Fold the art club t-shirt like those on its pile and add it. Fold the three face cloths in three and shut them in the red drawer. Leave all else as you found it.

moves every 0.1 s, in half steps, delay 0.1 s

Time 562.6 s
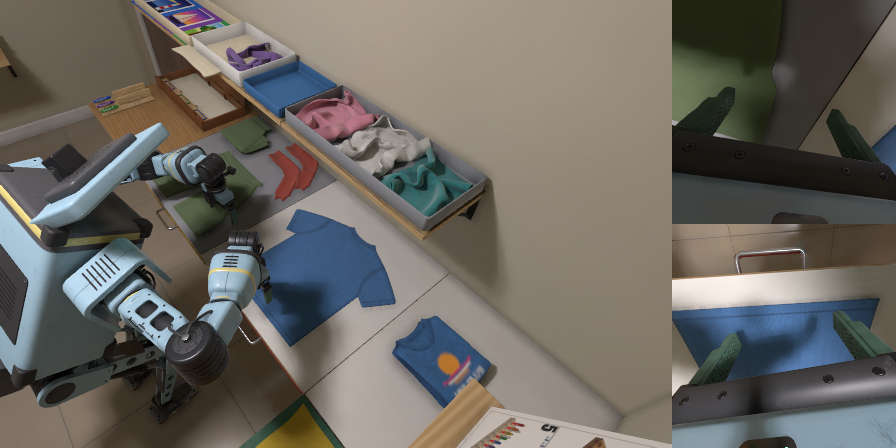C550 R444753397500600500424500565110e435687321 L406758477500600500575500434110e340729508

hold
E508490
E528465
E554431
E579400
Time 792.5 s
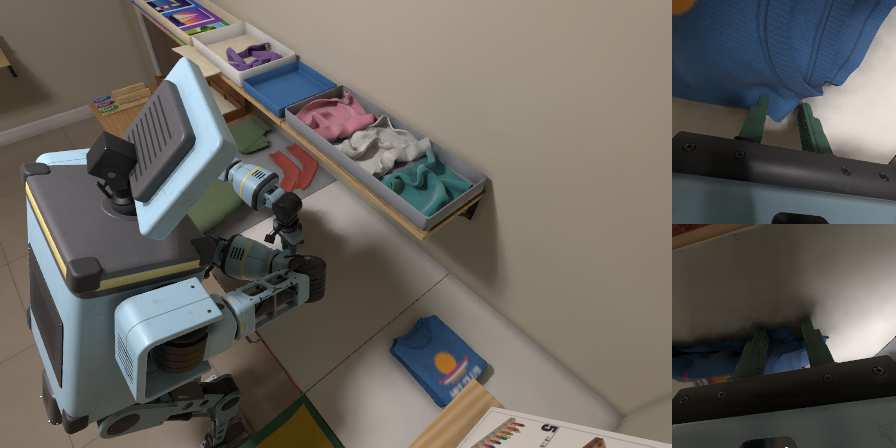C550 R436769424536588530436500577036e485705376 L466769443497600496437501577030e401698481

R504504502500500500493 L501506498501500503494
R504504500 L501506498499500502500
R504504500500500500494 L500506500500500500495
R504504500 L500508500
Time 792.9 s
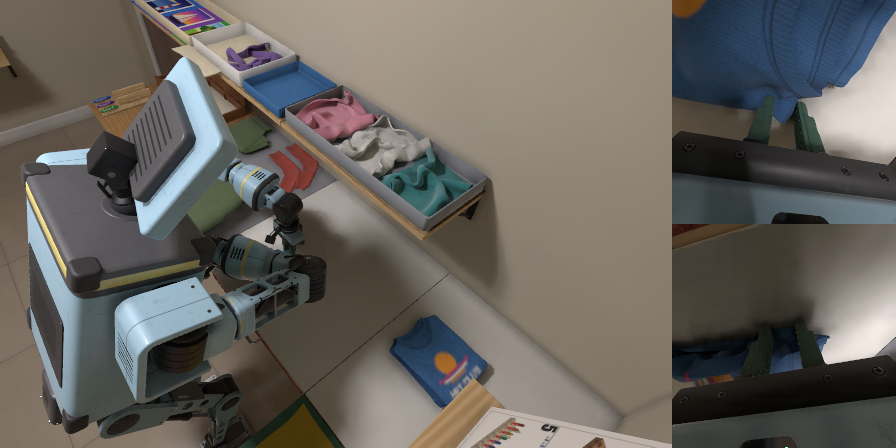C550 R436769424536588530436500577024e485705376 L466769443497600496437501577020e401698481

R504506500500500500493 L500506500501500503495
L501506498
R504504500500500500494 L501508498501500503495
L501508498
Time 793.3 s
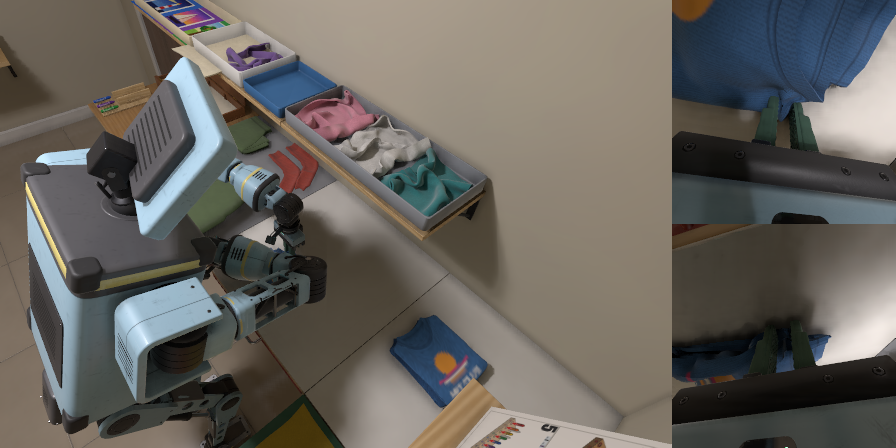C550 R437769424536588530436500577013e486705376 L467769442497600496437501578011e402698480

R504506500500500500496 L501506498500500500497
hold
R503504499500500500495 L501506498
hold
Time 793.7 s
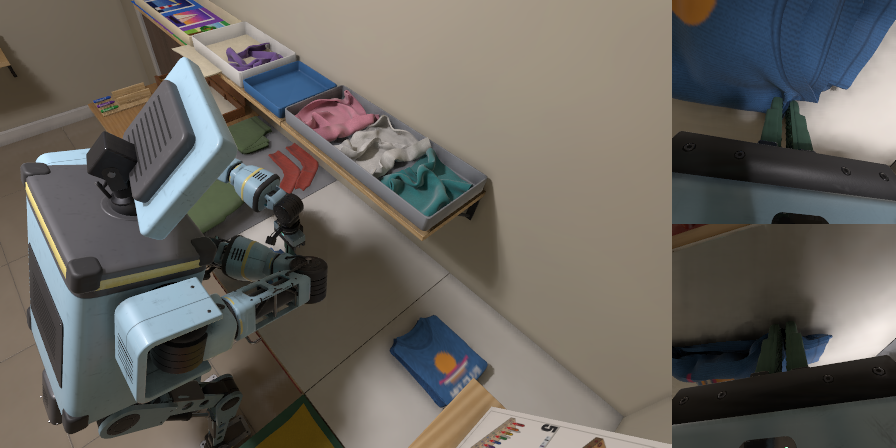C550 R437769423536588530436500577003e486705375 L467769442497600496437501577006e402698480

R504506500 L502506496
hold
R503504499
hold
R504506500 L500506500
hold
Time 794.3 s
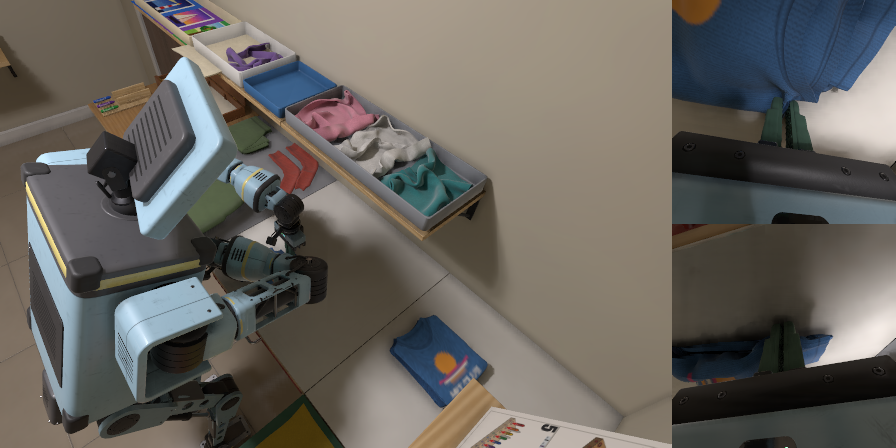C550 R437769423536588530436500577003e486705375 L467769442497600496437501578006e402698480

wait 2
R503502497 L500504500
R505498498 L500500500
R504492500 L500494500
R502486501 L500488500
R500482500 L503482499500500500495
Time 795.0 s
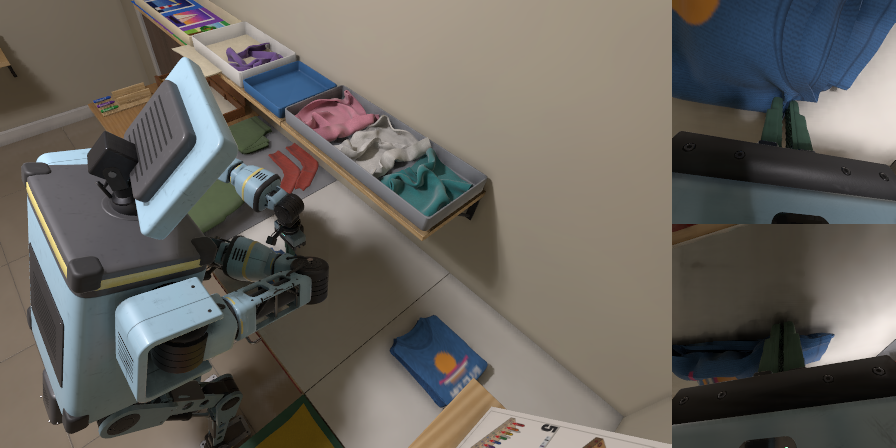C550 R438768423536588530436500577003e487705375 L467768442496600496437501578006e402698480

R501480498 L503480499
R499478497 L501480498
R500478496498500499500 L501478498
R502476496e502482505 L502474496498500499500
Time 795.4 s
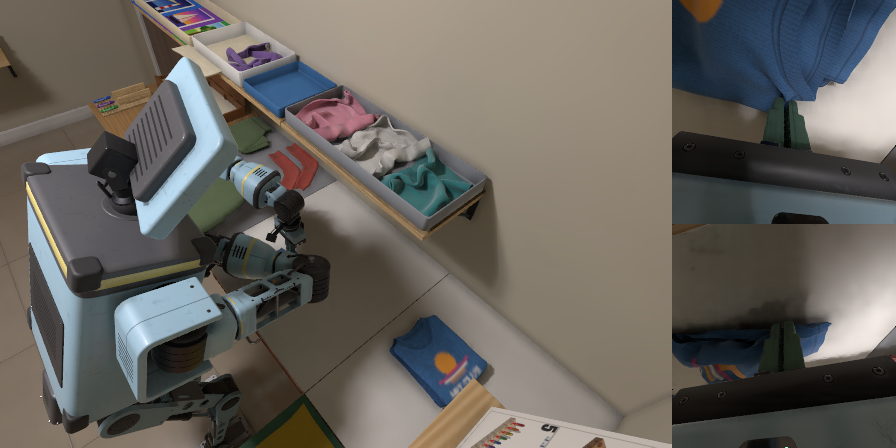C550 R438764423536588530436500577003e488703375 L468764442497600496437501578003e403696480

R502472495496500498500 L501472494496500498500
R501470494 L501472492496500498500
R501468492497502497500 L500470489496500498500
R503466488e503466512 L499466487
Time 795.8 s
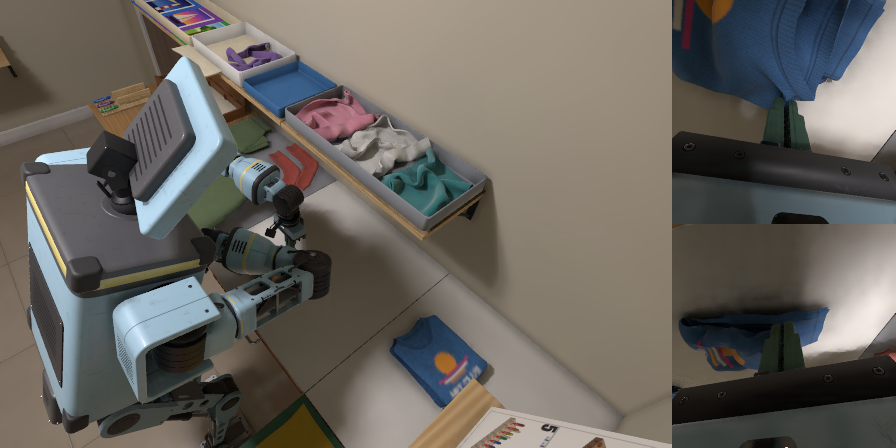C550 R438758422537589528436502577003e488699376 L468758440498600494437503577003e402693481

R501466487497500497500e506450516 L499466488499500497500
R500470489e505452513 L500470489497500497500
R501478492e503466508 L499478493
R502490495498500499500e503482503 L500490496
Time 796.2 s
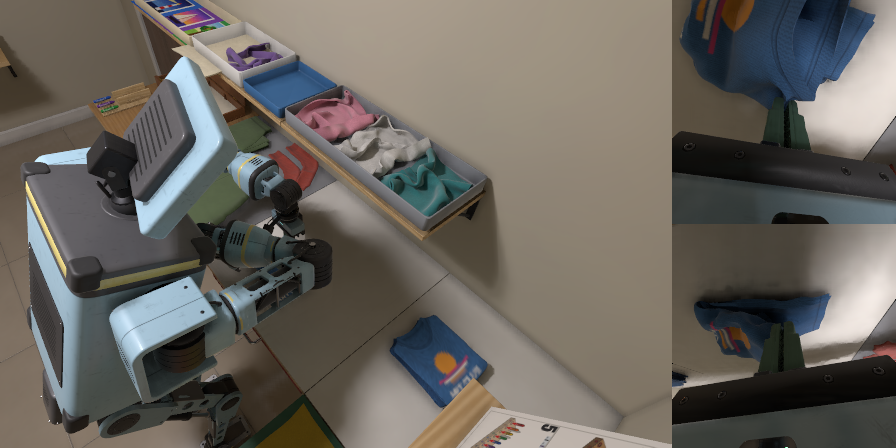C550 R439750419539588527436505577003e489689379 L468750438500600493437506577003e402690482

R501496498
hold
hold
hold
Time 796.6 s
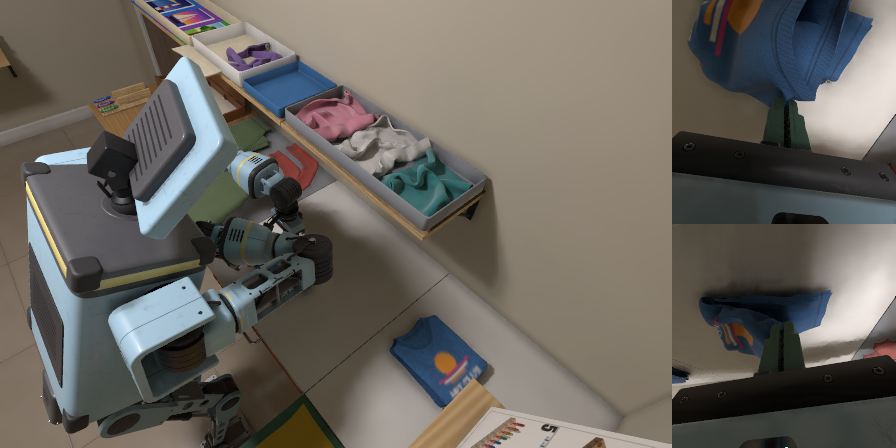C550 R439749418539588526436505577003e489689379 L468750437500600492437506577003e402690482

hold
R502498496500498500500 L498494499500496500500
R506492492497494501500 L497490501500494500500
R509486489497492501500 L499486502500492500500
R508482486497490501500 L501484503498490499500
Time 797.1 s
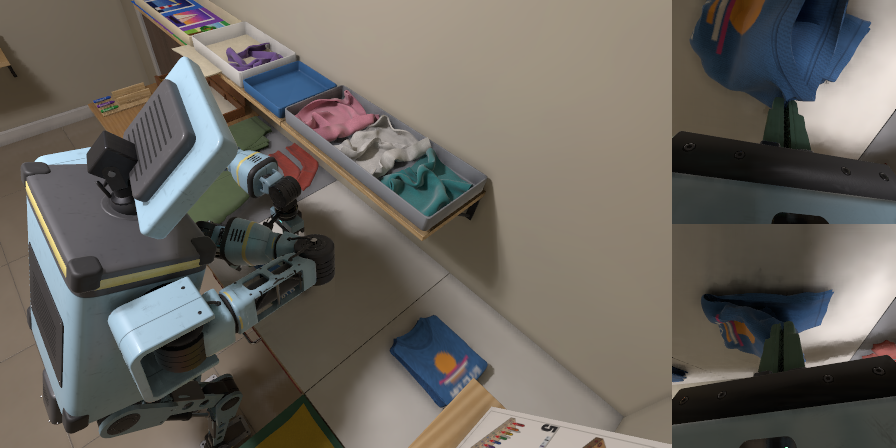C550 R440748417538589526434506575003e490688378 L467748437500600492435506576003e402690483

R511480485497488501500 L499478502498486499500
R514478484497486503500 L497474501499486502500
R516474483497484503500 L497470501499484502500
R516468483495482502500 L496468500500482500500
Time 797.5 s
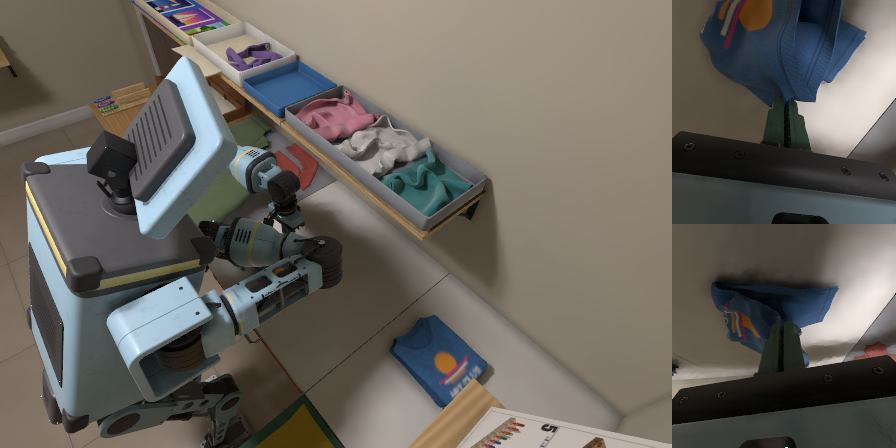C550 R442743414534590528427506568003e495684374 L467743438500600491428506569003e402688483

R516466483495480502500 L494466504498480499500e493478510
R518466484495480502500 L493464506498480499500
R519466482494480504500e527462460 L493462506497480501500
R518464484495482502500 L495462506499480502500
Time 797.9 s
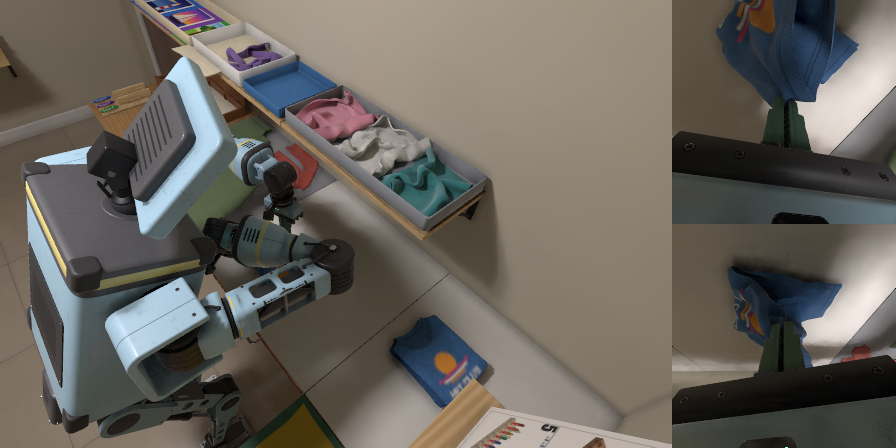C550 R446736410528591529418507556002e501678367 L466735438502600491418507557003e400684485

R516462485495480502500 L495462506497478501500
R517460488496478500500 L493462506496476500500
R519460491496474500500 L495460506495474498500
R520460494496474498500 L493460506494474499500
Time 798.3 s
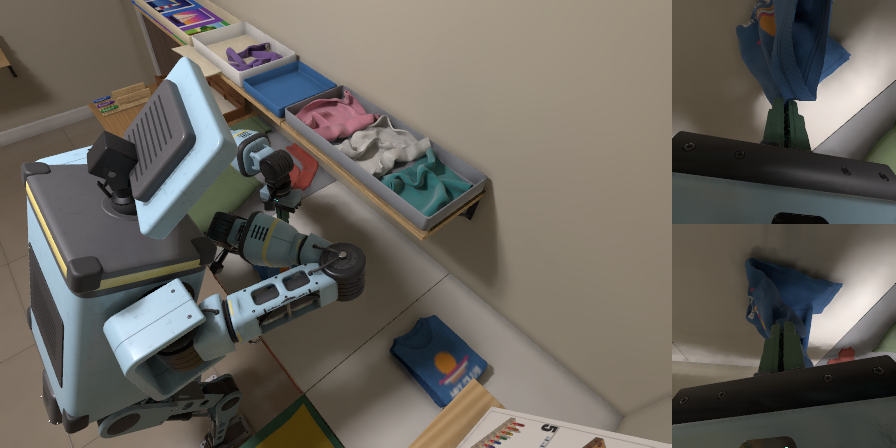C550 R450727407522593530410508542002e506670358 L465727440504599489410508542003e398681487

R524460496496474498500 L490460507494474499500
R524460496496474498500 L490460508494474499500
R525458498496474498500 L490458508494474499500
R524454500495474498500 L488456508494474499500
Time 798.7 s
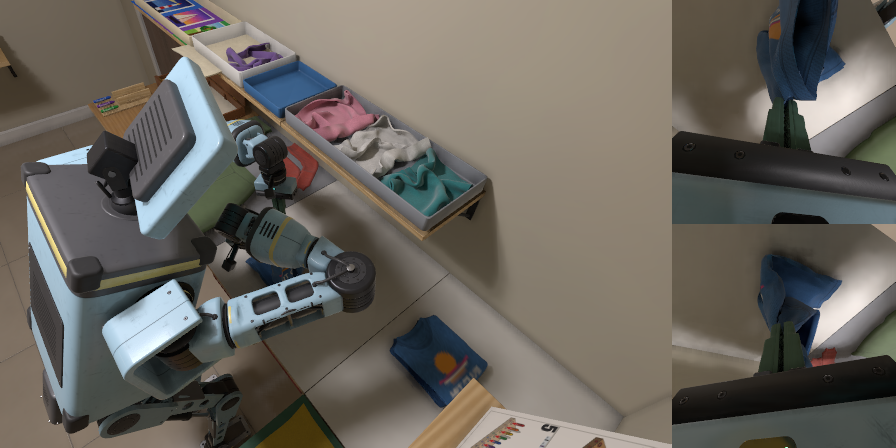C550 R455718406517593532403510523002e509664348 L463718442508599485403511523003e395678490

R525454503495474498500e507468459 L489454506494474499500
R524456504496474498500 L490454508494474499500
R523456502496474498500 L491454505494476499500
R523454504497474497500 L494452504494476499500e485474509
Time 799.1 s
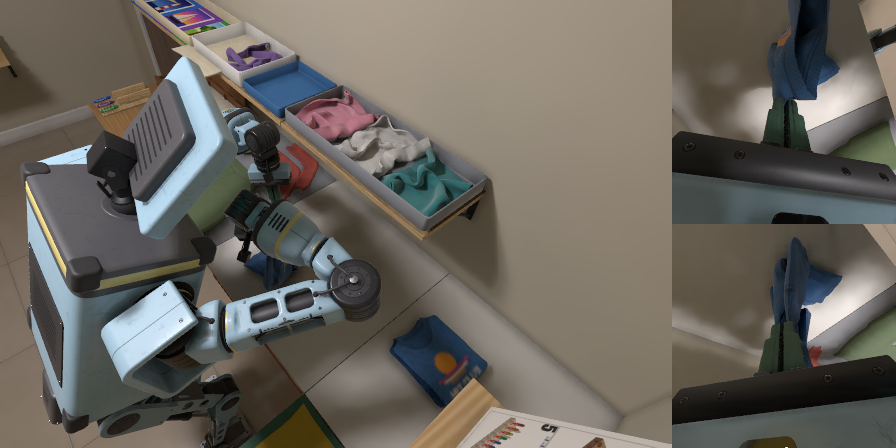C550 R460709407512594531401512503002e511658339 L460708443512598483401512503003e391674492

R523452504500474496500 L494452504495476498500
R522452505500476496500 L494452504496476494500
R525450509502478496500 L493452501496478494500
R526450510502478495500 L493452501496478494500
